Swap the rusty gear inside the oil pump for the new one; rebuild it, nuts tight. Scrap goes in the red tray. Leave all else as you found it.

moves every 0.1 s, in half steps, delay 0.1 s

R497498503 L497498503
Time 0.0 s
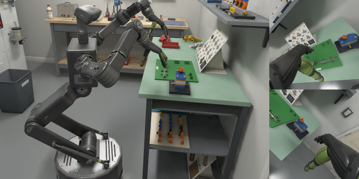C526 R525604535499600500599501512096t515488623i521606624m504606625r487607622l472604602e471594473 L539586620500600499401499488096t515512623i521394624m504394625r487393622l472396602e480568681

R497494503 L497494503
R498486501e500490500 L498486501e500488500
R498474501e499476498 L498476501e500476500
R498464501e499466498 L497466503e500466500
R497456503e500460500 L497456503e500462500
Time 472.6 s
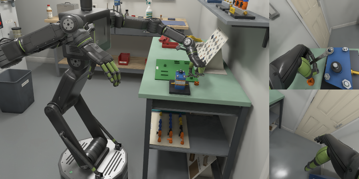C526 R471587446500600500594500466096t515488623i521606624m504606625r487607622l472604602e379569458 L593637568493598482451512586003t518469606i519445607m507457572r490460564l479461558e534575650

Lt500495498i501508497m500500497r500500497l501500498
Li501508496m500500497r500500497l501500498
Lm500500497r500500497l500500498
Lm500500497r500500497l500500498
hold
Lm500500497r500499497l500499498
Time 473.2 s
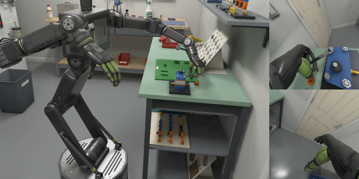C526 R471587446500600500594500466096t515488623i521606624m504606625r487607622l472604602e379569458 L593637568493598482451512586002t518467606i520444609m507457567r490460559l479460554e534575650

Ll501501500
hold
Ll501501501
Ll501501501
hold
Lt500497498
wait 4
L498496501502500496500
L500492503504500492500
L500492503504500492500
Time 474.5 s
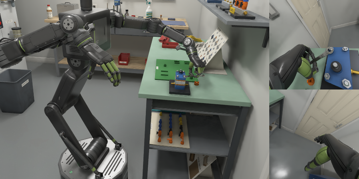C526 R471587446500600500594500466096t515488623i521606624m504606625r487607622l472604602e379569458 L593636568494598482451512586002t518467607i520444609m507457564r490459557l479462554e534575650

L500492503505500493500
L501494504503500495500
L501494504502500496500
hold
hold
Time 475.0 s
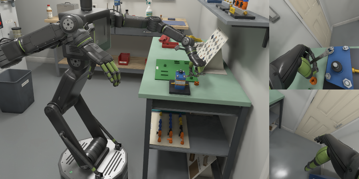C526 R471587446500600500594500466096t515488623i521606624m504606625r487607622l472604602e379569458 L594635569499599486451512587002t518467607i520444609m507457564r490459557l479462554e534572651

hold
hold
hold
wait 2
L504494507502500496500
L507490512505500493500
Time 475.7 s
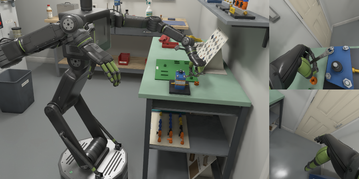C526 R471587446500600500594500466096t515488623i521606624m504606625r487607622l472604602e379569458 L594635569500599486451512586002t518467607i520444609m507457564r490459557l479462554e534572651

L507486512506500492500e501480502
L506484510506500495500e503480497
L505490509
L501496504502500499500
hold
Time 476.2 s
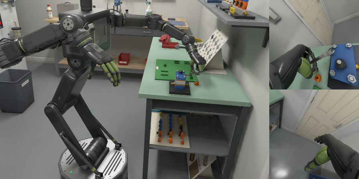C526 R471587446500600500594500466096t515488623i521606624m504606625r487607622l472604602e379569458 L596633571504599490452511587002t518467607i520444609m507457564r490459557l479462554e534569651

L498496501
hold
hold
hold
L500478503
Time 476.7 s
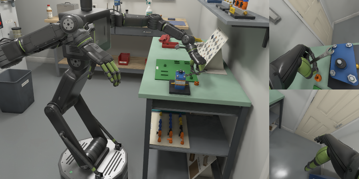C526 R471587446500600500594500466096t515488623i521606624m504606625r487607622l472604602e379569458 L596633571505599491452510587002t518467607i520444609m507457564r490459557l479462554e534569651

L498458504
L501442510
L503440519
L510442534
Re502502499 L513452544e493480519
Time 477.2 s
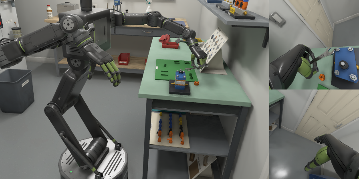C526 R471587446500600500594500466096t515488623i521606624m504606625r487607622l472604602e379569458 L597622573505599491452511587002t518467607i520444609m507457564r490459557l479462554e533564654

L513464541
L507478528
L502488514
hold
hold
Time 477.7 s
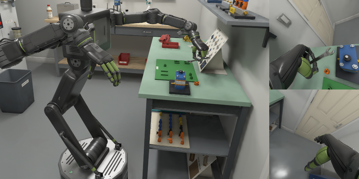C526 R471587446500600500594500466096t515488623i521606624m504606625r487607622l472604602e379569458 L600614581505599490452511587002t518467607i520444609m507457564r490459557l479462554e532561658

L498498501
hold
B499496501
B498489502
B497480504
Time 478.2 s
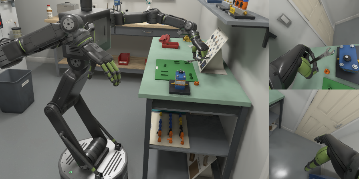C526 R471586445500600499594500466096t515488623i521606624m504606625r487607622l472604602e378569456 L599615580505599490452511587002t518467607i520444609m507457564r490459557l479462554e531561656

B497472505
B496465506
B494458507
B493452509
B493448510
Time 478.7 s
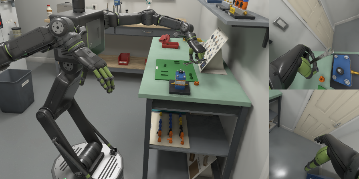C526 R466587430500600500595500468096t515488623i521606624m504606625r487607622l472604602e374569442 L591615568505599491450511586002t518467607i520444609m507457564r490459557l479462554e523561645

B493444511
B493441511
B492439511
B492438511
B492438512
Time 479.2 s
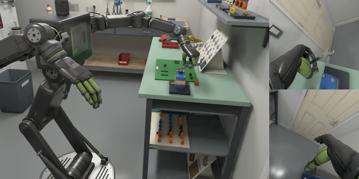C526 R457587400500600500596500472096t515488623i521606624m504606625r487607622l472604602e364569406 L576614544505599491446511584002t518467607i520444609m507457564r490459557l479462554e502561616

B493440512
B493443511
B493446510
B493451509
B494456508
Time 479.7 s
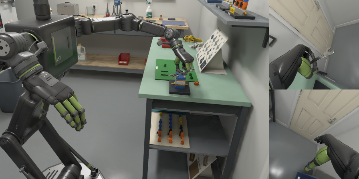C526 R450587374500600500597500476096t515488623i521606624m504606625r487607622l472604602e357569376 L563614522506599491443510581002t518467607i520444609m507457564r490459557l479462554e487561591

B495462507
B496469506
B497478504
B498486502
B499493501
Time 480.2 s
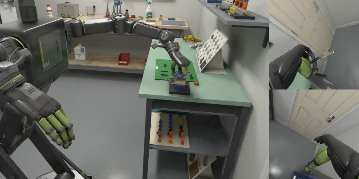C526 R447587360500600500598500478096t515488623i521606624m504606625r487607622l472604602e354569361 L557614511506599492441510580002t518467607i520444609m507457564r490459557l479462554e480561579

hold
hold
hold
hold
L496498511500492500500
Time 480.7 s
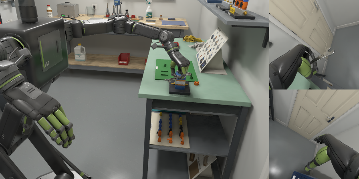C526 R447587361500600500598500478096t515488623i521606624m504606625r487607622l472604602e354569361 L557614511506599491441511580002t518467607i520444609m507457564r490459557l479462554e480561578

L496500529500480500500
R498496504 L494502546500472500500
L494500552500466500500
L492502553498464501500
L490502550498464501500
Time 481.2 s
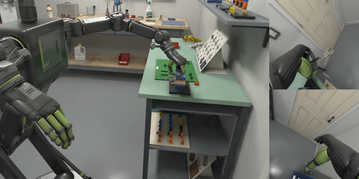C526 R447586361500600500598500478096t515488623i521606624m504606625r487607622l472604602e354569361 L556615521507599493424510565002t518467607i520444609m507457564r490459557l479462554e476559585

L489502549500464500500e478480526
L489502546500464500500e480480522
L489502546500462500500
L486504546501462502500
L486502543500464503500
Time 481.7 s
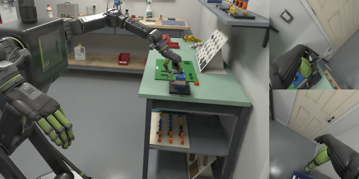C526 R447587361500600500598500478096t515488623i521606624m504606625r487607622l472604602e354569361 L553617535509600496406510532002t518467607i520444609m507457564r490459557l479462554e469554593

L486502543498464501500
L486502540500462500500
L487500537500462500500
L487500537500464500500
L485502536500464500500
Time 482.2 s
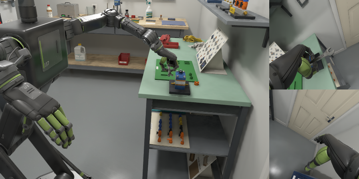C526 R447586361500600500598500478096t515488623i521606624m504606625r487607622l472604602e354569360 L550618545509600498400509498002t518467607i520444609m507457564r490459557l479462554e465555597

L486504533501464502500e497498503
L486502533501462502500e500496500
L487500529500464500500e502498499
L486502527500464500500e505494493
L486504527501464502500e509496489
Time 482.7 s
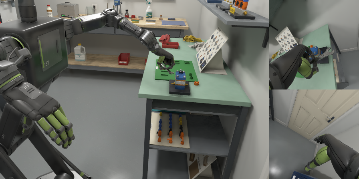C526 R447586361500600500598500478096t515488623i521606624m504606625r487607622l472604602e354568361 L547619553509600501406509468002t518467607i520444609m507457564r490459557l479462554e465555597

L488502526500464503500
L490500522498464501500
L490502522500464500500
L490502522501464502500
L491502520501464502500
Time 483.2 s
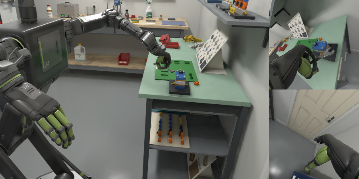C526 R447586361500600500598500478096t515488623i521606624m504606625r487607622l472604602e354569360 L545620559507600504422508438002t518467607i520444609m507457564r490459557l479462554e467555595

L493502519500464500500
L494502518500462500500
L496502517501462502500
L497502515501464502500e519496476
L499502514500466500500e519498476
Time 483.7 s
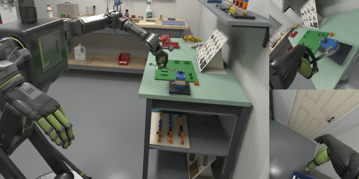C526 R447586361500600500598500478096t515488623i521606624m504606625r487607622l472604602e354569360 L543621565504600506451508413002t518467607i520444609m507457564r490459557l479462554e472556589

L499506514500466500500e516504479
L499526511500476500500e518510477
L498544507500486500500e513518484
L498542504
L498530501
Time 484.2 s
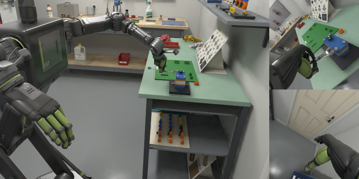C526 R447586361500600500598500478096t515488623i521606624m504606625r487607622l472604602e354569361 L543629567503600507468507405002t518467607i520444609m507457564r490459557l479462554e476559584

L498516501
L498504501
hold
L498498501
hold
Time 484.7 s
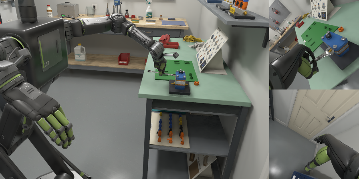C526 R447586361500600500598500478096t515488623i521606624m504606625r487607622l472604602e354569361 L543632567503600507468507405002t518467607i520444609m507457564r490459557l479462554e476560584

hold
hold
L500502500500498500500
L503506500
L504506499500498500500
L506502498
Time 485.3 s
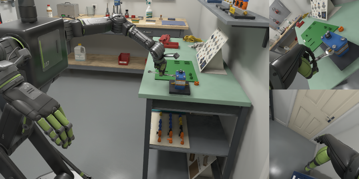C526 R447586361500600500598500478096t515488623i521606624m504606625r487607622l472604602e354569361 L544633567503600507469507405002t518467607i520444609m507457564r490459557l479462554e477561583

L505500496
L503498497
hold
hold
L497498500
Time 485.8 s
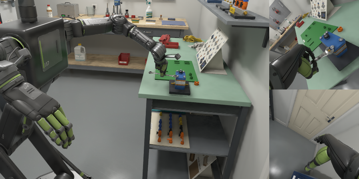C526 R447586361500600500598500478096t515488623i521606624m504606625r487607622l472604602e354569361 L545633566503600507470507405002t518467607i520444609m507457564r490459557l479462554e478561582

hold
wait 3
L498498494500492500500
L495498488500482500500
L496498483500476500500
L496498480500472500500
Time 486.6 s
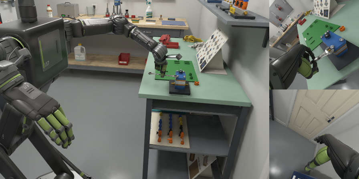C526 R447586361500600500598500478096t515488623i521606624m504606625r487607622l472604602e354569361 L545633563502600507481508402002t518467607i520444609m507457564r490459557l479462554e480562578

L496498477500470500500
L498498478500470500500
L500498482499470498500
L502498483500470500500e517504455
L503496482500470500500
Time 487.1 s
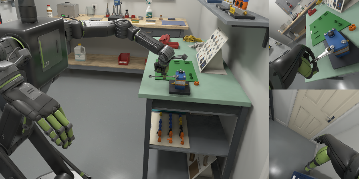C526 R447586361500600500598500478096t515488623i521606624m504606625r487607622l472604602e354569361 L545634558500600507509507401002t518467607i520444609m507457564r490459557l479462554e485565567

L507496484500472500500
L504500489500480500500
L502498493500486500500
hold
L500498503499498498500
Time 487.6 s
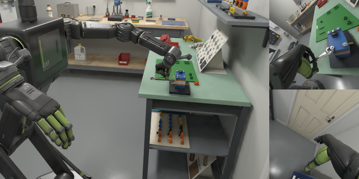C526 R447587361500600500598500478096t515488623i521606624m504606625r487607622l472604602e354568361 L546633554498600507526507404002t518467607i520444609m507457564r490459557l479462554e487567559

hold
L498498501500500500500
L498498501
hold
hold
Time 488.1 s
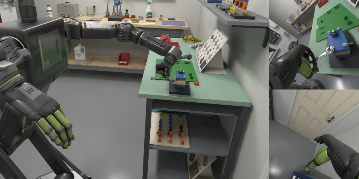C526 R447587361500600500598500478096t515488623i521606624m504606625r487607622l472604602e354568361 L546634554498600507526507404002t518467607i520444609m507457564r490459557l479462554e487567558

hold
L503498503500496500500
L507498505500494500500
L508498504500494500500
L507498502499494498500
L505498503
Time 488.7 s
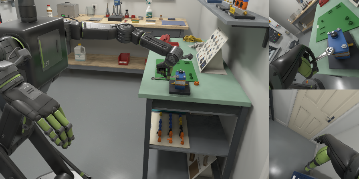C526 R447587361500600500598500478096t515488623i521606624m504606625r487607622l472604602e354568361 L548634555498600507530507405002t518467607i520444609m507457564r490459557l479462554e488568555

L504498505
L501498504500500500500
hold
L498498504
hold
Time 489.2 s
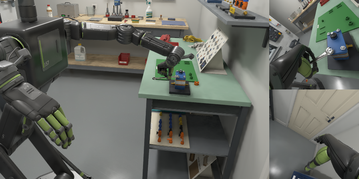C526 R447587361500600500598500478096t515488623i521606624m504606625r487607622l472604602e354568361 L549634555498600507531507405002t518467607i520444609m507457564r490459557l479462554e488568554

hold
L500498503
hold
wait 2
L496498508500508500500
L495498512500518500500
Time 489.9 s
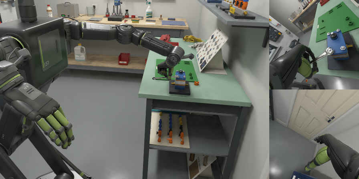C526 R447587360500600500598500478096t515488623i521606624m504606625r487607622l472604602e354568361 L549634555498600507531507405002t518467607i520444609m507457564r490459557l479462554e488568555

L494498518500526500500
L494498521500530500500
L496498524500532500500
L496498524500534500500
L497498521498534501500
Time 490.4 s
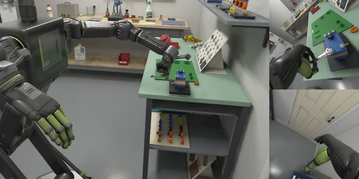C526 R447586361500600500598500478096t515488623i521606624m504606625r487607622l472604602e354568361 L548634559500600507508507401002t518467607i520444609m507457564r490459557l479462554e485565566

L500498521498532501500e485484538
L501498523500530500500
L501498520500530500500
L500498516500524500500
L499498511500514500500
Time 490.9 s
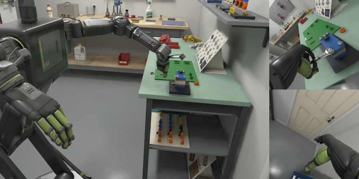C526 R447586361500600500598500478096t515488623i521606624m504606625r487607622l472604602e354569361 L548634565502600507476507403002t518467607i520444609m507457564r490459557l479462554e480562578

L499498506499506498500
L500498503499502498500
hold
hold
L501498507500510500500
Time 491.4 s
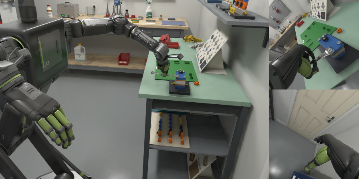C526 R447586361500600500598500478096t515488623i521606624m504606625r487607622l472604602e354569361 L549634566503600507471507405002t518467607i520444609m507457564r490459557l479462554e479562579

L503498513500518500500
L504498517500526500500
L505498519500530500500
L507496520500532500500
L508498519500532500500e479494528
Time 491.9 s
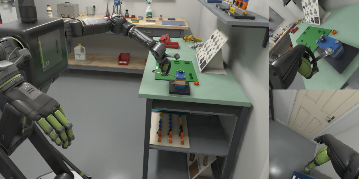C526 R447586361500600500598500478096t515488623i521606624m504606625r487607622l472604602e354569361 L550634570504600506452507413002t518467607i520444609m507457564r490459557l479462554e476561584

L510498518500532500500e481492524
L508498516499530498500
L507498515499522498500
L506498510500514500500
L502498506500508500500
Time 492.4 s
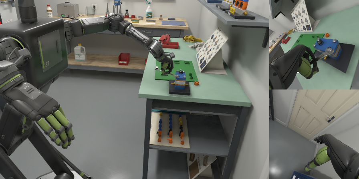C526 R447586361500600500598500478096t515488623i521606624m504606625r487607622l472604602e354569360 L553634574505600505431507428002t518467607i520444609m507457564r490459557l479462554e471560591

hold
hold
hold
L502498506500508500500
L505498509500516500500
L510498512500522500500
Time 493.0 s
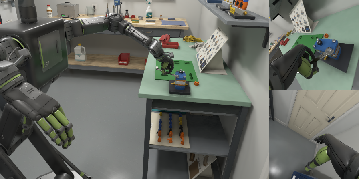C526 R447586361500600500598500478096t515488623i521606624m504606625r487607622l472604602e354569360 L554634574506600505428508431002t518467607i520444609m507457564r490459557l479462554e470560592

L513498513500528500500
L514498514499530498500
L514498514499530498500
L515498511500528500500
L516498510500526500500
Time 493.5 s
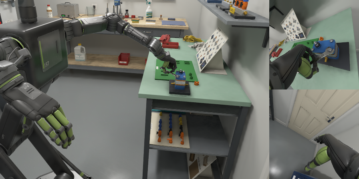C526 R447586361500600500598500478096t515488623i521606624m504606625r487607622l472604602e354569360 L558634577507600503412508454002t519467607i520444609m507457564r490459557l479462554e466561596

L512498508499520498500
L508498506499514498500e500496500
hold
L501496502
hold
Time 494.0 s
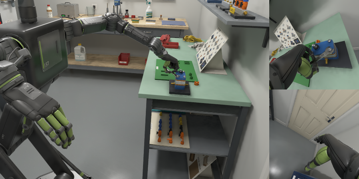C526 R447586361500600500598500478096t515488623i521606624m504606625r487607622l472604602e354569360 L560634578508600502406508466002t519468607i520445608m507457564r490459557l479462554e466561596

hold
L497498500500494500500
L493498498500488500500
L492498499498490501500
L493496501498494501500
L492494506
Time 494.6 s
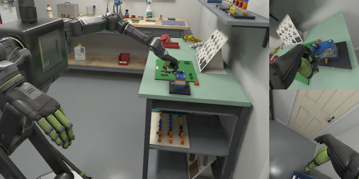C526 R447587361500600500598500478096t515488623i521606624m504606625r487607622l472604602e354569360 L559634578507600502408507461002t519468607i520444608m507457564r490459557l479462554e466561596

L488494510
L484492516
L481490518500498500500
L479492509500488500500
L477494498500478500500
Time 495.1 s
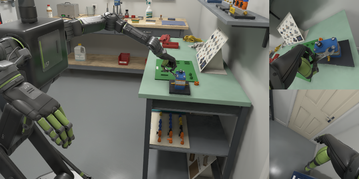C526 R447586361500600500598500478096t515488623i521606624m504606625r487607622l472604602e354569360 L556633581507600503409507459002t518467607i520444608m507457564r490459557l479462554e463561599

L477496488500470500500
L476496484500466500500
L477498482500466500500
L479498481500468500500e519494482
L484498484500478500500e517490483
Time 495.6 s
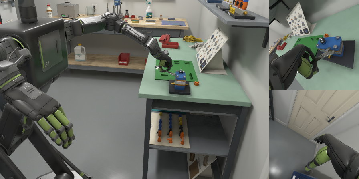C526 R447586361500600500598500478096t515488623i521606624m504606625r487607622l472604602e354569360 L550632578506600504425507434002t518467607i520444608m507457564r490459557l479462554e466560597

L491496492500486500500e509494489
L493498498e506502495
L494498499501498502500
hold
hold
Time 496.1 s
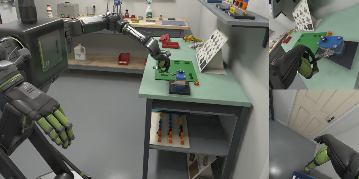C526 R447586361500600500598500478096t515488623i521606624m504606625r487607622l472604602e354569360 L548632576506600505432508427002t518467607i520444608m507457564r490459557l479462554e467560595

hold
hold
hold
L496500495499492498500
L494502492497484500500
L495502491498486501500
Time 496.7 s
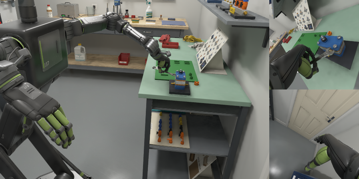C526 R447586361500600500598500478096t515488623i521606624m504606625r487607622l472604602e354569360 L548632576506600505433508426002t518467607i520444608m507457564r490459557l479462554e467560595

L501502494500492500500
L503502495
L503500495
L502498496
L500498497
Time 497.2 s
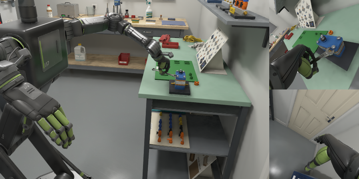C526 R447586361500600500598500478096t515488623i521606624m504606625r487607622l472604602e354569360 L549633573505600505439507421002t518467607i520444608m507457564r490459557l479462554e470560592

hold
L499498498
hold
hold
hold
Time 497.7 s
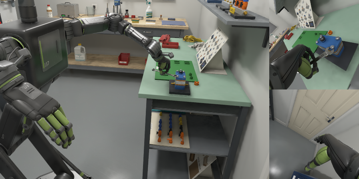C526 R447586361500600500598500478096t515488623i521606624m504606625r487607622l472604602e354569360 L549634573505600505439507421002t518467607i520444608m507457564r490459557l479462554e470560592

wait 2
L495496494500490500500
L491496489500482500500
L489498483500476500500
L487498482500472500500
L489498481500470500500
